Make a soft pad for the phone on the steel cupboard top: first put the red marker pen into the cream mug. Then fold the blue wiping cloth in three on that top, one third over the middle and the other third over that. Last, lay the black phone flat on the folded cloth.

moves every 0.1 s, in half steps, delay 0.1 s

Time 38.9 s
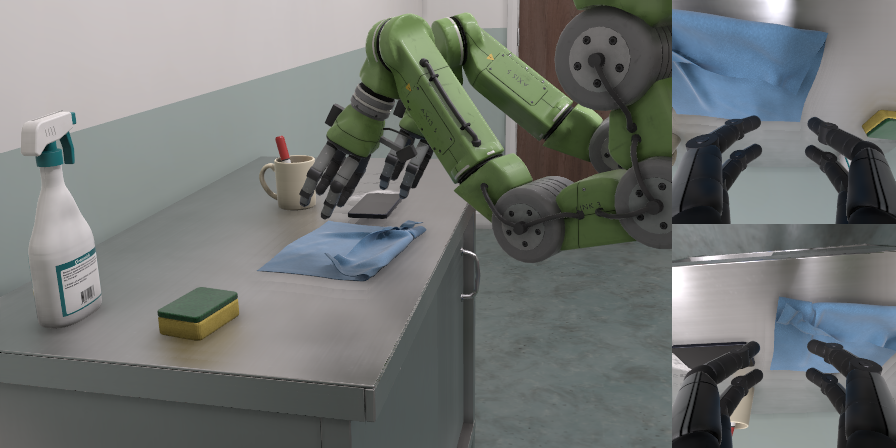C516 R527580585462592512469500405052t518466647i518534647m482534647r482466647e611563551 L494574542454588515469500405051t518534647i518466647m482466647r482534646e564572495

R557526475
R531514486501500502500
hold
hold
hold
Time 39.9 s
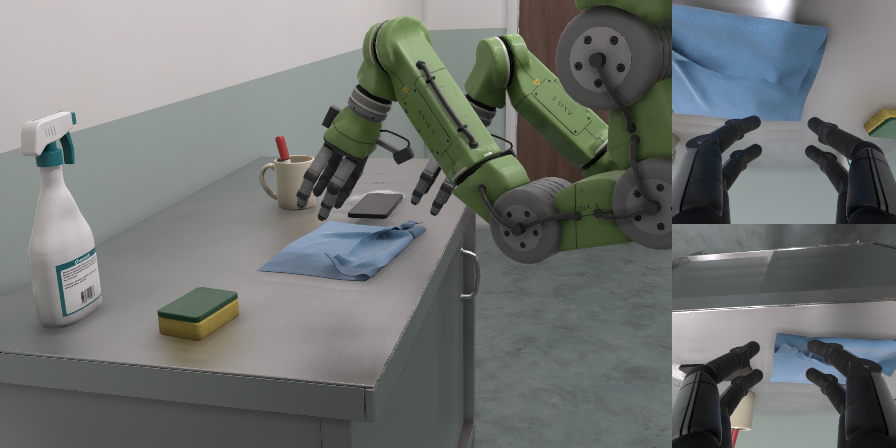C516 R537585580456588517469502405052t518466647i518534647m482534647r482466647e622575546 L492575543455588515468500405051t518534647i518466647m482466647r482534646e562573496

R463496477521502506500 L436538521501506498500
R468494476521500506500 L445538517500506500500
R469494476521500506500 L453540517500506500500
R469502478521500506500 L462546514500504500500
R466514480519500506500 L469546512
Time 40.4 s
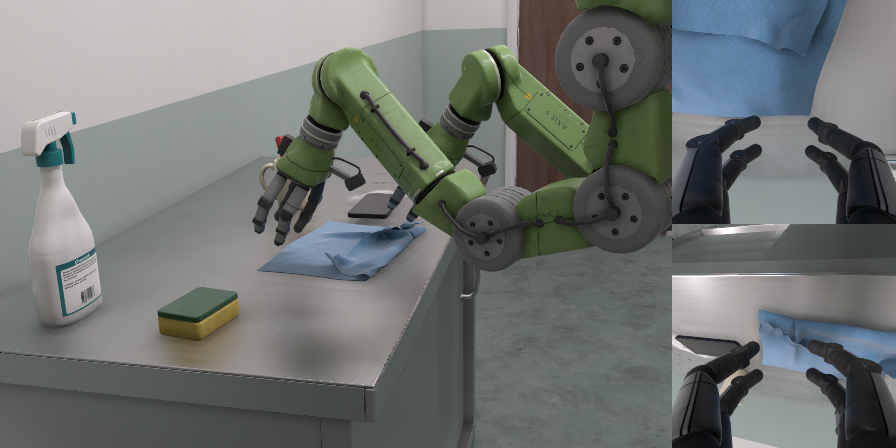C516 R527584574452581534468520407052t518466647i518534647m482534647r482466647e619576538 L475587549458589517463500407051t518534647i518466647m482466647r482534646e552576501

R462522480513500506500 L483536508
R463528483 L496522501
R477526493 L502516499
R492520506 L504512499
R496512528 L504508499
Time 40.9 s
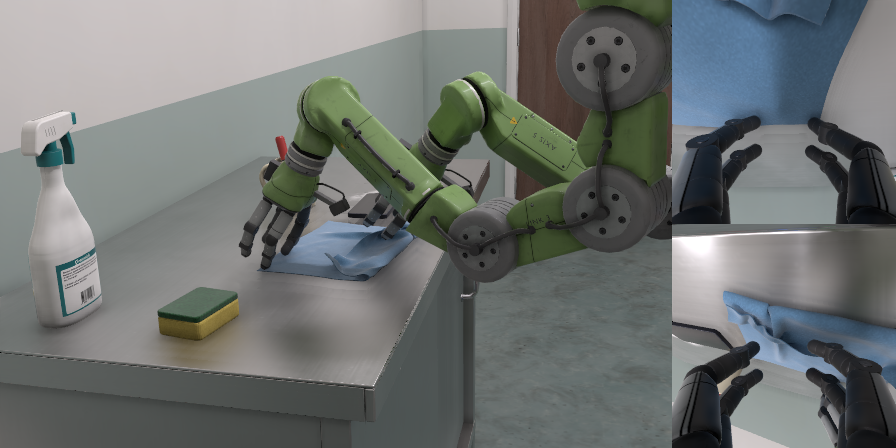C516 R517590570450576541467527410052t518466647i518534647m482534647r482466647e616578534 L470595551457589517462500407051t518534647i518466646m482466647r482534646e550580502

R493504546
R492500554 L502508499
R494496561
R498498564 Li500499501
R500498565
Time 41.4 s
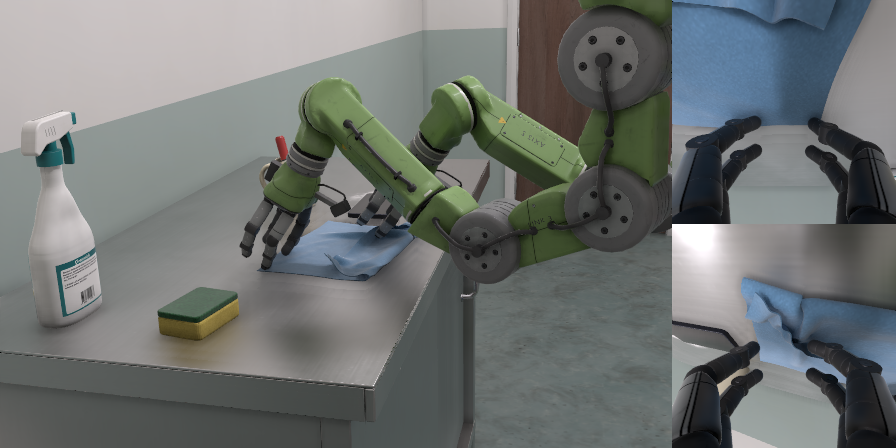C516 R515591582450576541467527410052t518466647i518534647m482534647r482466647e614577540 L470595551457589518463500407051t518534647i518467646m482466647r482534646e551580501

R500498565
R501500561 Li500498501
R497494558
R492488550498500499500 Lt501501500
R484472526487502496500
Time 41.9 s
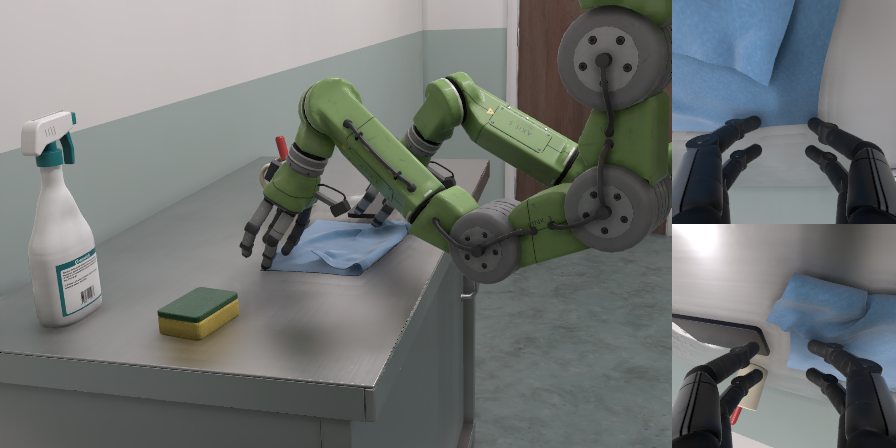C516 R514591600450576541467527410053t518466647i518534647m482534647r482466647e612573548 L470595551457589518463501407051t518534647i518467646m482466647r482534646e551580501

R479460500475504493500
R480456490471504491500
R485460487473504494500
R491460487473504494500 Li500497501
R496464486475504495500 Lt500501500
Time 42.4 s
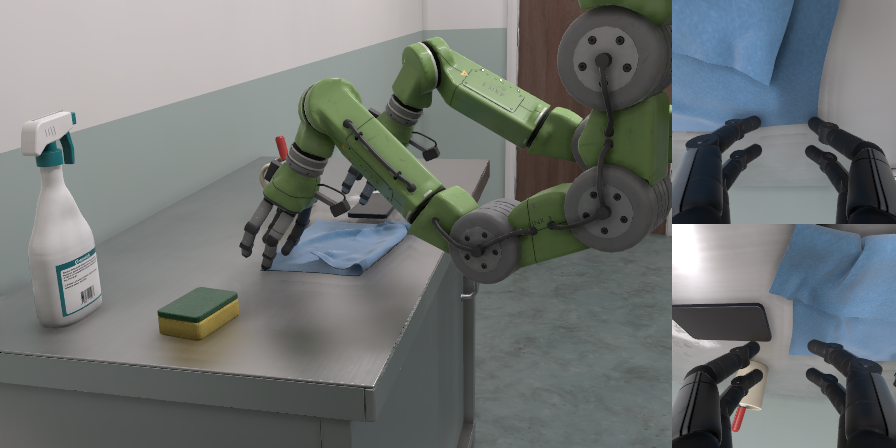C516 R509583601455586526465510407053t518466647i518534647m482534647r482466647e603558556 L470595551457589518462500407051t519534647i518467646m482466647r482534646e551580501

R498478491484502497500
hold
R502498501
hold
R496500499501500502500 L502504499
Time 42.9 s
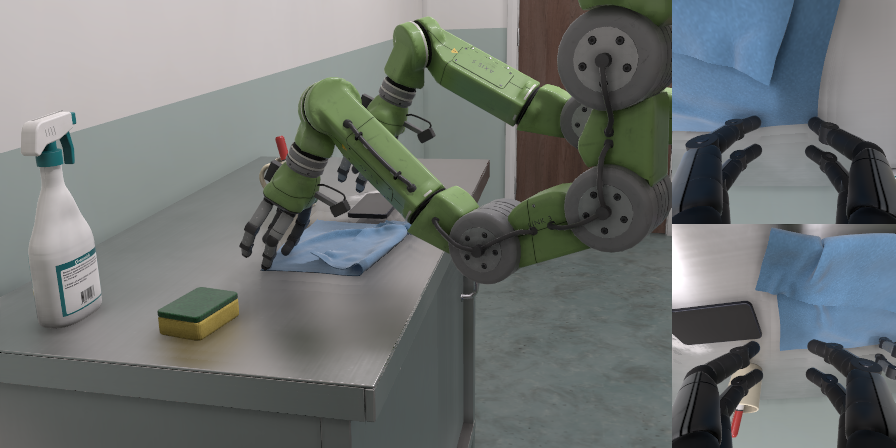C516 R508578599458589516464500407053t518466647i518534647m482534647r482466647e600550558 L470595551457589518462501407051t519534646i518466646m482466647r482534646e551580501

R466514496506506514500 L502486499
R435530495512510524500 L507466498498502499500
R428540495514512529500 L529452492500506500500t500499500i500499500
R435542493514512531500 L557456484500510500500i500501499
R452544494508508521500 L575476479499508502500i500502499
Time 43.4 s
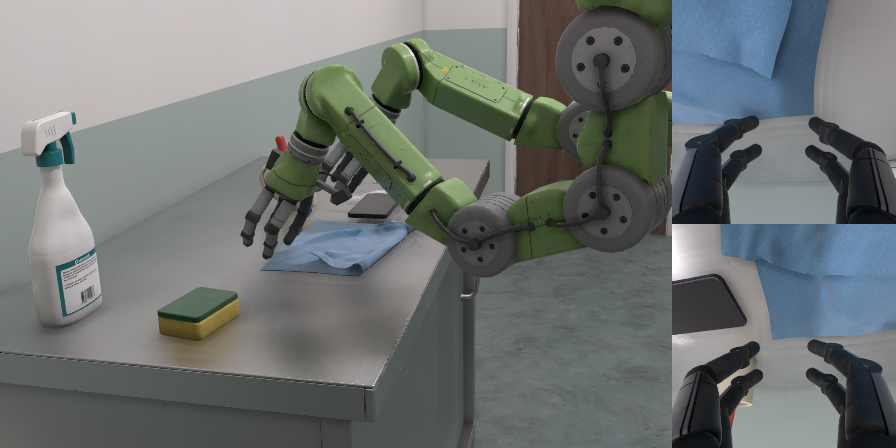C516 R496584599448581525458501409053t518466647i518534647m482534647r482466647e598554555 L473590550458589518461500408054t519534646i518464647m482466647r482534646e551578501

R463542497 L580500478
R479532500 L559522484i500501500
R494522500 L527536493
R500520500 L509534498
R502514499 L502522499
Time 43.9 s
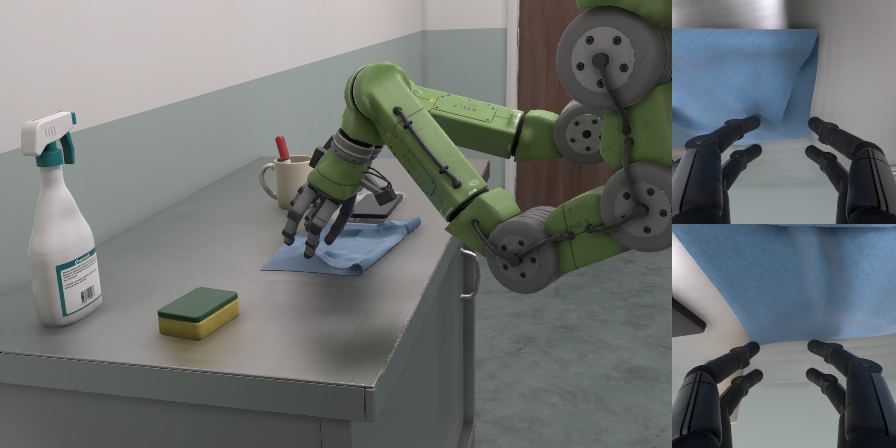C516 R487594599442576530455500411053t518466647i518534647m482534647r482466647e596554553 L488591546458588520457500410052t519534647i518466646m482466647r482534646e562582495

R502508499 L502510499
R504506499 L504502499
hold
R504506499t501500499
L502500501t500497500i500503500m500503500r500497500
L504502501501500496500i500504500m500504500r500496500
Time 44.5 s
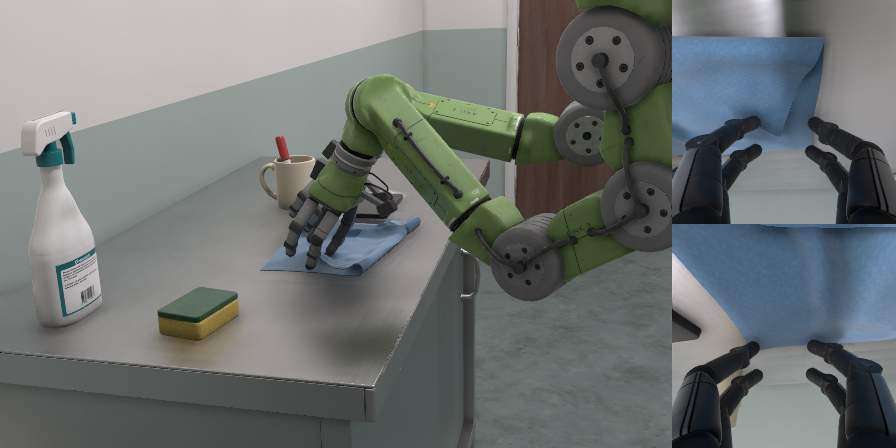C516 R486595599441575530455500411052t518466647i518534646m482534647r482466647e596555553 L488594546458589520457500410051t519534647i518466646m482466647r482534646e563584494

L505504504504500495500t500493499i500510498m500510498r500490498
Rt500501500 L505502506t500496500i500504500m500504500r500496500
L505498506t500497500i500504500m500504500r500496500
L505498506t500492498i500510498m500510498r500490498
L505498506t500487497i500518495m500519495r500481495
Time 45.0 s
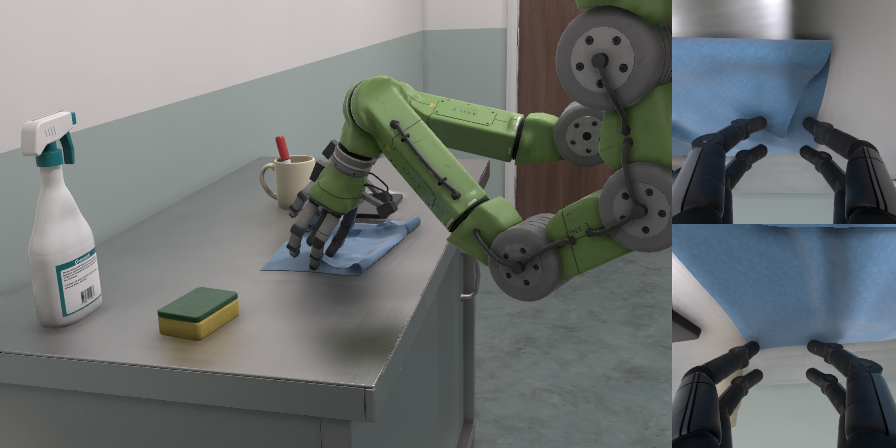C516 R486595599441575529455500411052t519466646i518534646m482534647r482466647e596555553 L489595547460589521457502410039t519528646i518473646m482473646r482527646e562584494

L505498506t500486496i500519494m500519494r500481494
Rt500500501 L507498506t500492498i500510497m500510497r500490497
L507498506t500491498i500510497m500510497r500490497
L505498506i500507499m500507499r500493499
L504498507t500494499i500507499m500507499r500493499
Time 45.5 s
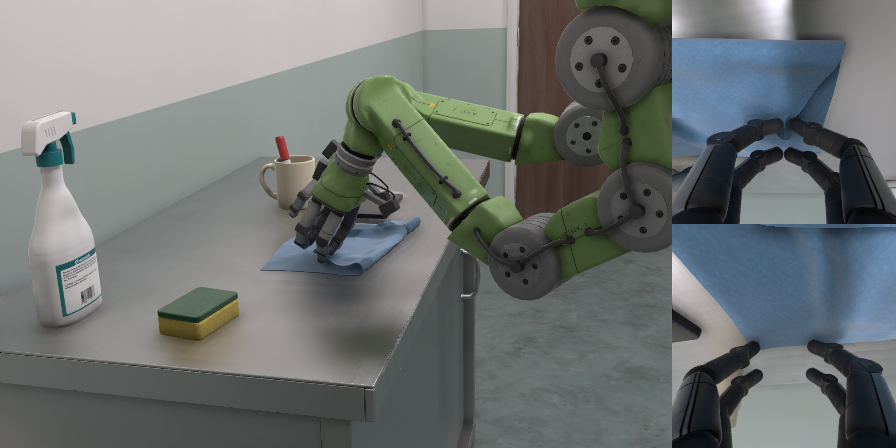C516 R486595599441575530455500411052t519466647i518534646m482534647r482466647e596555553 L490595549460589521457502410003t519512642i518493641m482493641r482507641e563584495

L504496507t500494499i500507499m500508498r500492498
L505496506t500493498i500508498
Ri500500501 L505498506t500492497m500509496r500491496
L505498506t500491497i500509496m500510496r500490496
Rt500499500 L505498506
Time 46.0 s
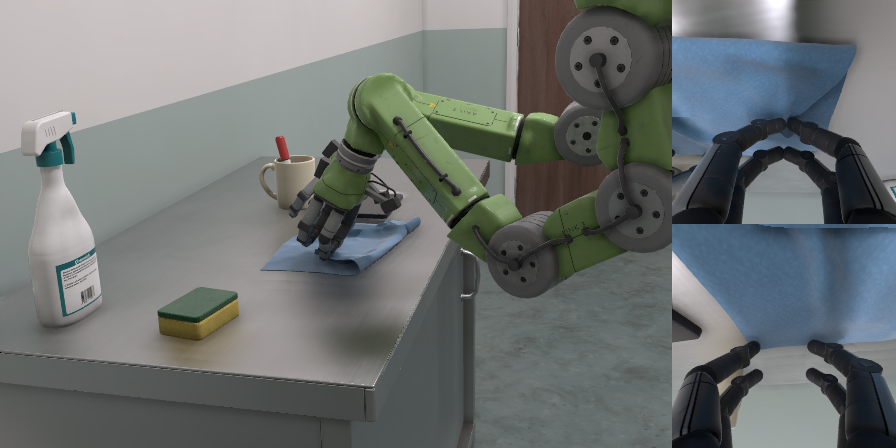C516 R486595599441575530455500411051t519467647i518534647m482534647r482466647e596555553 L490595551460589521457502410000t519510644i518495642m482494642r482506642e562584496

Li500510496
Lt500491497i500511496m500511496r500489496
Ri500501500 Lt500490496m500511495
Rt500499499 Li500512495m500512495r500488495
L502494501t500489495m500513494
L504490499
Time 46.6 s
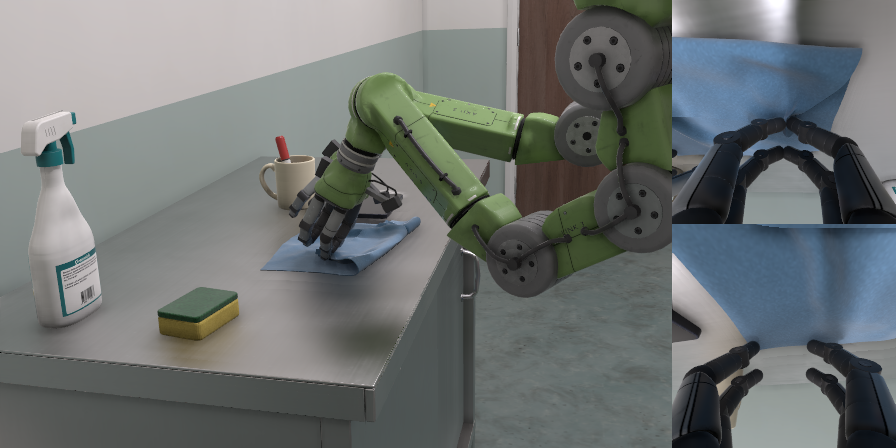C516 R486595599441575529455499411052t518466646i518534647m482534647r482466647e596555553 L491595551460589521457502410000t519509645i518494643m482494643r482505643e562583496

Rt500500501e500502500 L508482494i500513494r500487494e503486497
Rt500501501 L511478491
Ri500501501 L508484494
hold
hold
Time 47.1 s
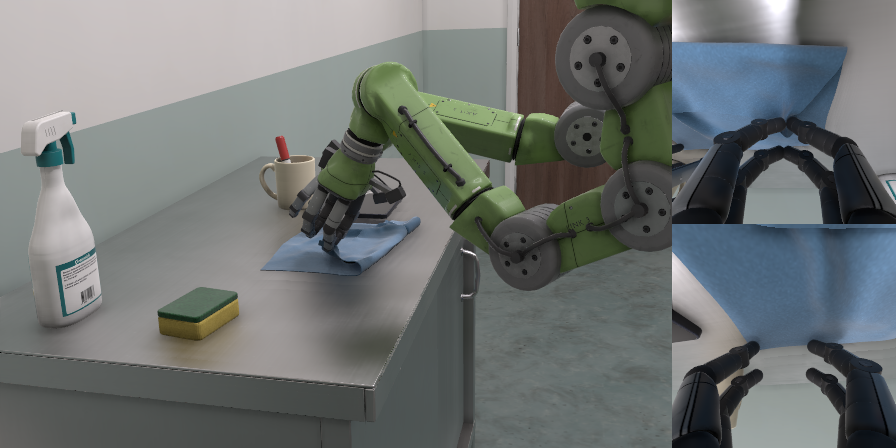C516 R486595599441575530455500411052t518466647i518534647m482534647r482466647e596555554 L492591550460589521457502410000t519509645i518494643m482494644r482505644e563581496

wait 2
Ri500501500
Rt500501499
L502498499
L510492495499498502500
L519484487497494503500
Rt500499501 L530484477497492503500
L536488469498490501500
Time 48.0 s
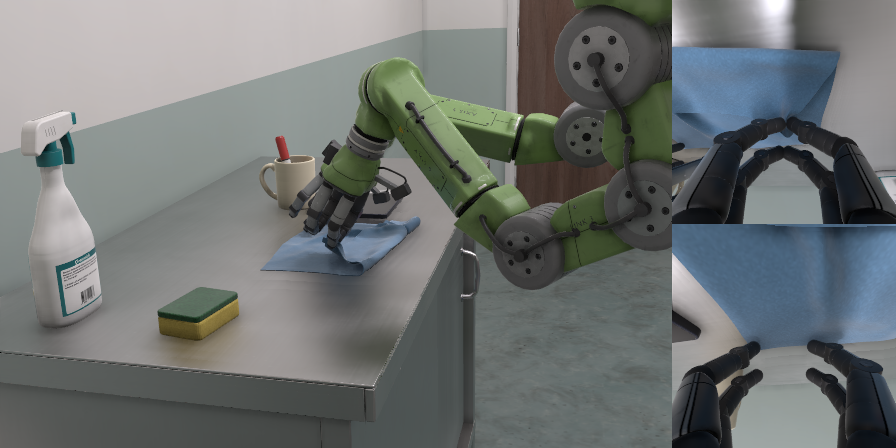C516 R486595599441575529455499411051t518467646i518534646m482534647r482466647e596555554 L494589548458589519460501408000t519509645i518494643m482494644r482505644e564580495

L535498467498488499500
Rt500499500 L529508467500490500500
L514514473500490500500
L497516480498490499500
Rt500499500 L483516487499492498500
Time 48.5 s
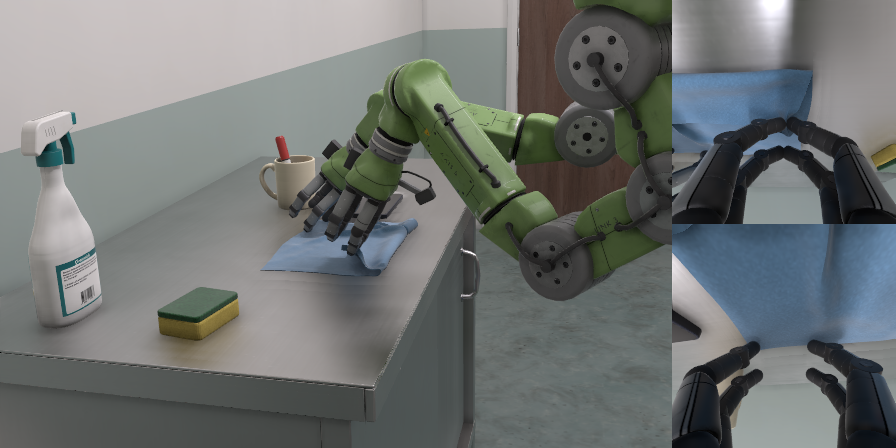C516 R486595599441575530455500411052t518466647i518534646m482534647r482466647e596555553 L501590540456589514469500405000t519509645i518494643m482494644r482505644e571582489

L474512488500494500500
Ri500501501 L479508492
hold
hold
Ri500502501
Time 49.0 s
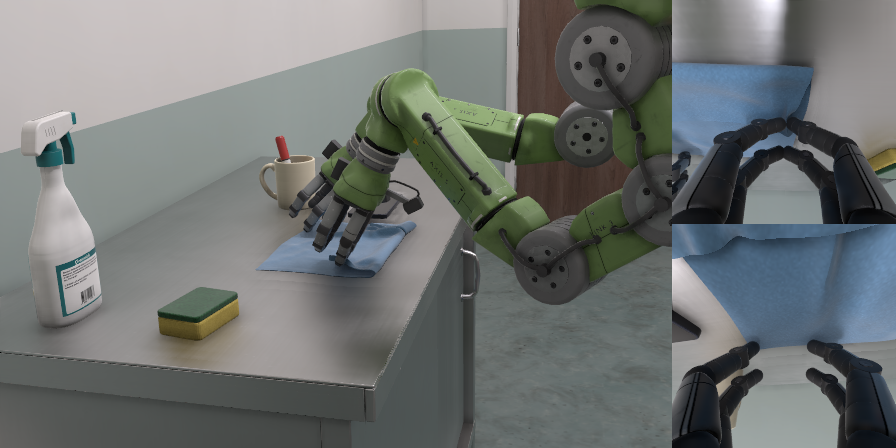C516 R486595599441575529455499411052t518466647i518534647m482534647r482466647e596555554 L496593538456589513472500404000t519509645i518494643m482494644r482505644e570583489

hold
hold
R504506495t500502500i500499501m500498500r500502500 L499500498500502500500
R500506492i500496499m500496499r500504499 L497502497501504498500t500492496i500509496m500509496r500491496
R500506492t500508499i500488498m500488498r500512498 L497502495t500501499i500498500m500498500r500502500
R500506492t500514497i500481495m500480495r500520495 L500500494t500504501i500492503m500492502r500508502
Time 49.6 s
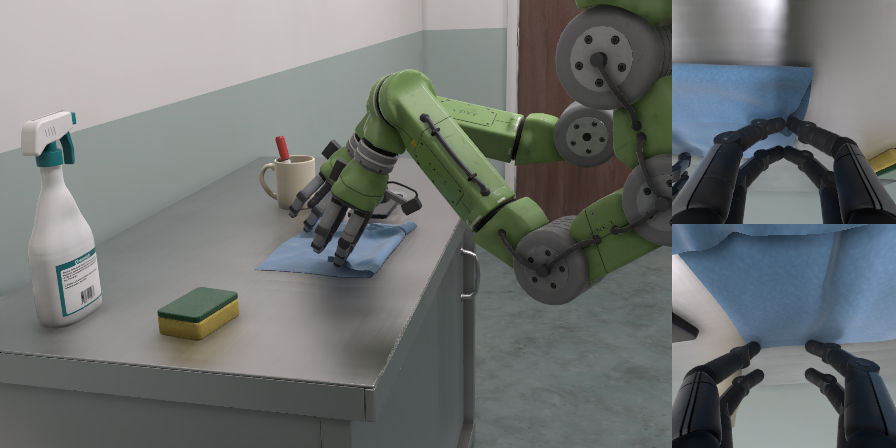C516 R486595598441575529455499411048t518467647i518531646m482531646r482469646e596555553 L495593538457589514471500404000t519509645i518494643m482494644r482506644e569584489

R501506490t500516497i500480495m500480495r500520495 L500496494t500511502i500485504m500486503r500515503
R501504490t500514496i500483495m500484495r500516495 L497492495t500507502i500490503m500492502r500508502
R500502492t500511497i500488497m500489497r500511497 L494476500t500508501i500490501m500490501r500510501
R500500492t500508498i500491498m500491498r500509498 L485458510t500510500i500489500m500489500r500511500
R500500492t500506499i500494499 L460458528t500514500i500485500m500484500r500516500
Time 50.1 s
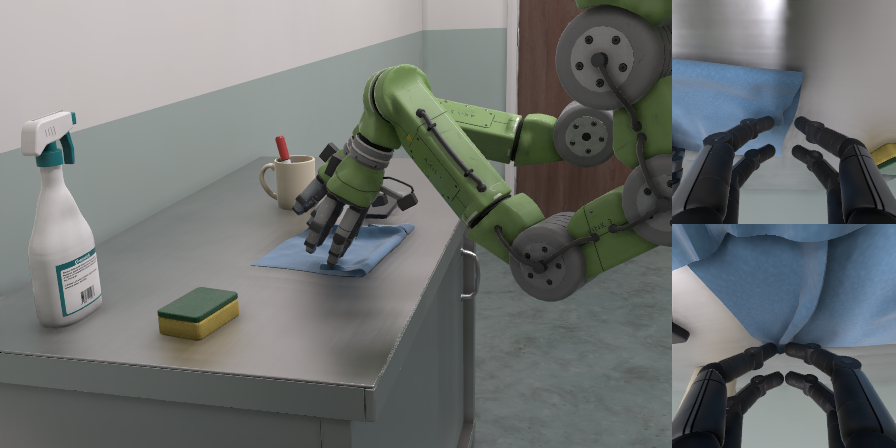C516 R485596596441575530455500411004t518487642i518507640m482507640r482493640e595555552 L494590537457589514471500404024t519520647i518480647m482481646r482519646e568582490

R500498492t500501502i500500502m500499502r500501502 L439472544t500512500i500488500m500487500r500513500
R498498493t500498503i500504504m500503503r500497503 L436490546
R498498493t500499502i500503503m500502502r500498502 L447504538
R500498492t500501500i500500501m500499500r500501500 L452510534
R501498490t500504499i500497499m500495499r500505499 L455514531
